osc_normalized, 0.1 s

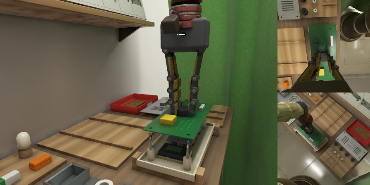R 536 -151 927, 0 0 -100, -79 62 0, 21. Camera 705 248 1056, -16 -96 -22, -98 18 -3

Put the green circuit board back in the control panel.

[-0.001, -0.005, -0.015, 0.000, 0.000, 0.000, 0.83]
